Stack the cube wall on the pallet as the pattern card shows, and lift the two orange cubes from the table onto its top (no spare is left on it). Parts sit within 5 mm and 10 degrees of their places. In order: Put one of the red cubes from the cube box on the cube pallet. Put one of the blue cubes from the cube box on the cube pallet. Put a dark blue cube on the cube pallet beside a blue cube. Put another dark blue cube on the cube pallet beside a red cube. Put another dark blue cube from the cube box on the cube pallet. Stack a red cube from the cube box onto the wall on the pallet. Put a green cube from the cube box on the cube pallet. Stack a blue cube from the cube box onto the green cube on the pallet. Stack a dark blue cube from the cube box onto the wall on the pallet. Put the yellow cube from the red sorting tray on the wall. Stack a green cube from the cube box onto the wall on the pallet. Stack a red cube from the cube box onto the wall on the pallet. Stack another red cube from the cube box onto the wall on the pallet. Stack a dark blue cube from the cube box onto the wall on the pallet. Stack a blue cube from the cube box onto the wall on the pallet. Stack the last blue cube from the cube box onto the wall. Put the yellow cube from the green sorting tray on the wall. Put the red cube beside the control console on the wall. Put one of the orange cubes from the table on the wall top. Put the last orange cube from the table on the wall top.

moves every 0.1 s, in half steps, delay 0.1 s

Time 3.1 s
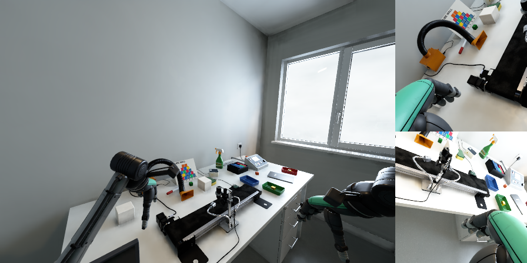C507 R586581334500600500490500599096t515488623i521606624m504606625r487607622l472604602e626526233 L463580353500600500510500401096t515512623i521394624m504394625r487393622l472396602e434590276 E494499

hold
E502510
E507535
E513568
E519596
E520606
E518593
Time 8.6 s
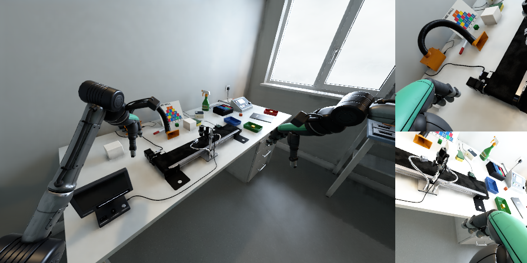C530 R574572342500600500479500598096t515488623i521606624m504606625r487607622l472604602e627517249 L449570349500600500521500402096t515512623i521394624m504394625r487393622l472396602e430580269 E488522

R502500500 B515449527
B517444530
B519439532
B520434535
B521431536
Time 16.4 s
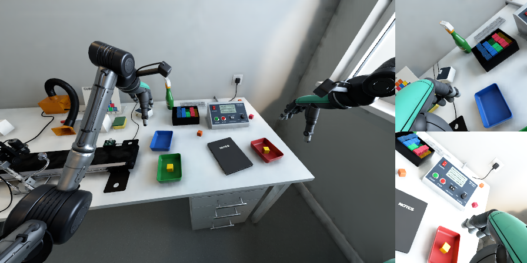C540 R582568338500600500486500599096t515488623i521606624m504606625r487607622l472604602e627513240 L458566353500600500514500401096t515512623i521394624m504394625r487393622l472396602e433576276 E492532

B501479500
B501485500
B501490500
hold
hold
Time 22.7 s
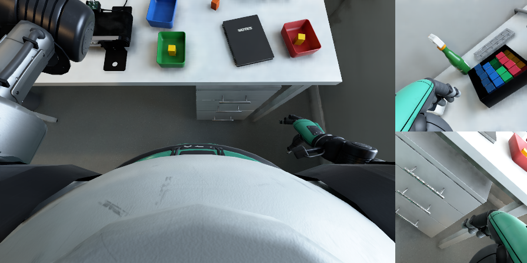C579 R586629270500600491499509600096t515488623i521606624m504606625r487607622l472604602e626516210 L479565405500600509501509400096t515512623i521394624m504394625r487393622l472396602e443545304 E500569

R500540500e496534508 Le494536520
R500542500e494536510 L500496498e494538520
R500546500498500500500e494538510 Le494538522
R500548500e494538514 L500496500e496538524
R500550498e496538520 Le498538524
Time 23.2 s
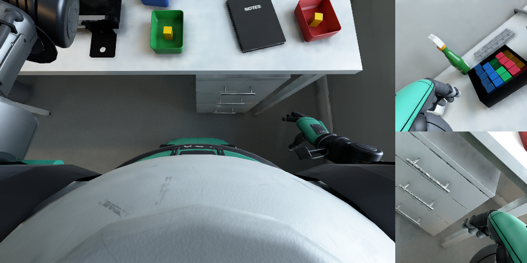C583 R587627264500600490499510600096t515488623i521606624m504606625r487607622l472604602e624512206 L479551399500600509501509400096t515512623i521394624m504394625r487393622l472396602e442541303 E500569

R500558494496500500500e498542524 L500496500e498538524
R500564492494500500500e500548528 Le498536526
R500570490492500500500e502552530 Le500538526
R500570488490500500500e500552528 Le502536526
R500568486488500500500e500552528 Le502534526
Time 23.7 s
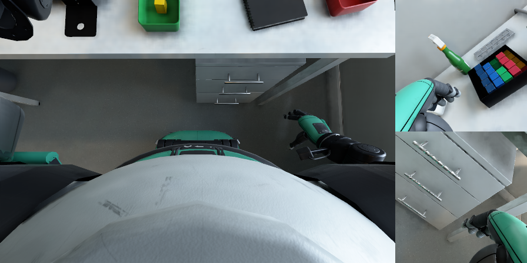C588 R586627255500599485499515599096t515488623i521606624m504606625r487607622l472604602e624508206 L479535392500600509501509400096t515512623i521394624m504394625r487393622l472396602e441535302 E500569

R500566486490500500500e500550528 Le502532526
R500564486490500500500e500550528 Le502532526
R500564486490500500500e498548528 L500500500e504532526
R500560486490500500500e496546524 Le504532526
R500554486490500500500e496542524 L500500500500500500500e506528524
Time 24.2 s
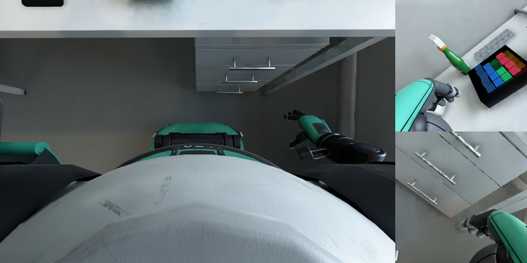C592 R587627245500597477499523597096t515488623i521606624m504606625r487607622l472604602e624503205 L479520385500600509501509400096t515512623i521394624m504394625r487393622l472396602e442526301 E500569

R500548486492500500500e498538522 L500498498e506522520
R500544488492500500500e500536522 L500498498e504518518
R500542488494500500500e500534520 Le504516516
R500536490494500500500e500530518 L500504502e504516514
R500530490494500500500e500524516 Le504512510
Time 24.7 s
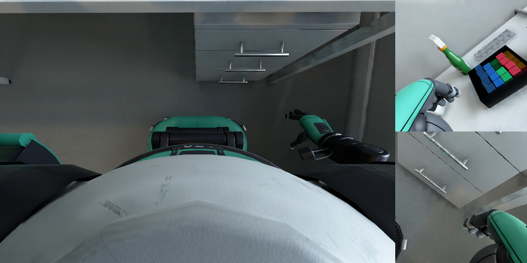C597 R587624234500595470499530595096t515488623i521606624m504606625r487607622l472604602e624498204 L479504378500600509501509400096t515512623i521394624m504394625r487393622l472396602e443517300 E500569

R500522492 L500502500
R500516494496500500500e502516510 Le502508506
R500510496
hold
hold
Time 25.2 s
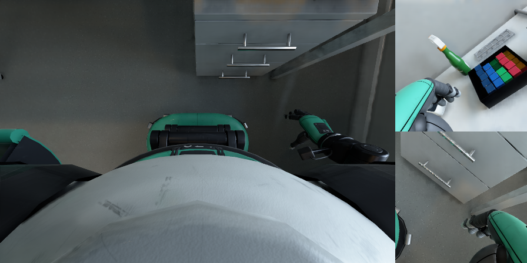C599 R587624231500594466499534594096t515488623i521606624m504606625r487607622l472604602e624496204 L479500376500600509501509400096t515512623i521394624m504394625r487393622l472396602e444514299 E500569

hold
hold
hold
hold
R500498500 L500504500
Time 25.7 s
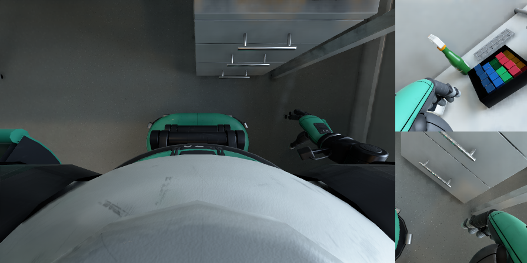C599 R587624231500594467499533594096t515488623i521606624m504606625r487607622l472604602e624497204 L479500376500600509501509400096t515512623i521394624m504394625r487393622l472396602e444514299 E500569

R500490502502500500500e502492504 L500506500e498500496
R500480502e506484504 Le496494492
R500472500e510476504 L498502500e494486486
R500466498e512472504 Le494484482
R500462500e512468506 Le494480480
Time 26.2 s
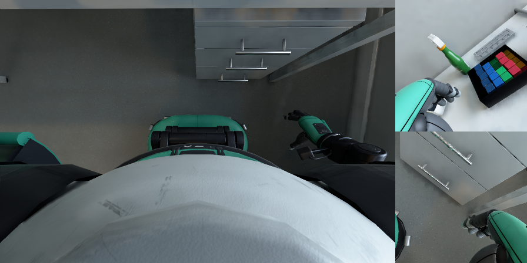C596 R587626235500595468499532595096t515488623i521606624m504606625r487607622l472604602e625499208 L479508379500600509501509400096t515512623i521394624m504394625r487393622l472396602e443519300 E500569

R500460500e512466506 L502504500e496478478
R500462500e510466506 Le496476478
R500462498e510468506 L500500500e496476478
R500468498e508470506 Le496476480
R500474498e506476508 L500498500e498480484
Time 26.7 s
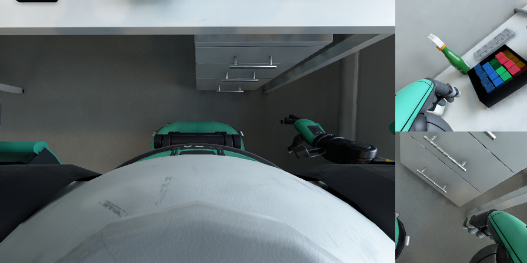C591 R587632241500595468499532595096t515488623i521606624m504606625r487607622l472604602e628505216 L479523386500600509501509400096t515512623i521394624m504394625r487393622l472396602e442528301 E500569

R500482498e506484510 L500500500e498486488
R500490498498500500500
hold
hold
hold
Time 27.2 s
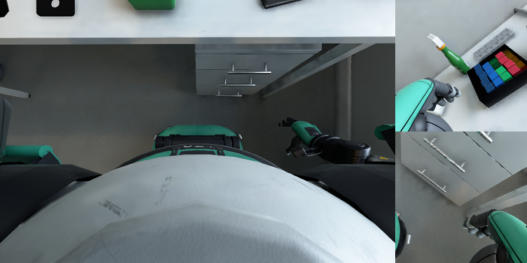C590 R587633242500594466499533594096t515488623i521606624m504606625r487607622l472604602e628507219 L479527388500600508501508400096t515512623i521394624m504394625r487393622l472396602e442530301 E500569

hold
hold
hold
Le480486500
Le464470500
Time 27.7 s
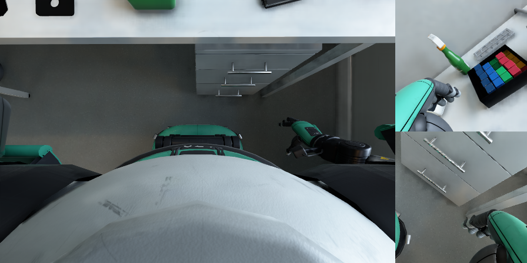C590 R587633242500594467499533594096t515488623i521606624m504606625r487607622l472604602e628507219 L480527388500600509501509400096t515512623i521394624m504394625r487393622l472396602e440529301 E500569

Le456460498
Le460458496
Le462458494
Le466456494
Le470454492
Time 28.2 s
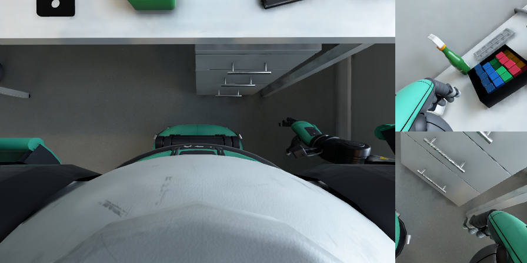C590 R587633243500594467499533594096t515488623i521606624m504606625r487607622l472604602e628507219 L479527388500600509501509400096t515512623i521394624m504394625r487393622l472396602e431519300 E500569

Le474452490
Le478450490
hold
hold
hold
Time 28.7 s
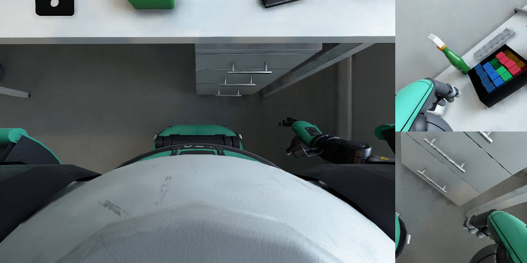C590 R587633242500594467499533594096t515488623i521606624m504606625r487607622l472604602e628507219 L479527388500600509501509400096t515512623i521394624m504394625r487393622l472396602e427510298 E500569

hold
hold
L498500498
B500500499
L494500498 B500501498
L494498498500498500500 B500501497
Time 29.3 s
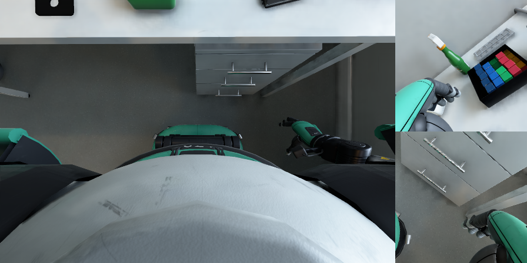C590 R587633242500594467499533594096t515488623i521606624m504606625r487607622l472604602e628507219 L479527388500600509501509400096t515512623i521394624m504394625r487393622l472396602e426510298 E500569

L490498498 B500501496
L490498498500498500500 B500501495
L490498498500498500500 B500502493
L486500498 B500502492
L482500498500496500500 B500503492
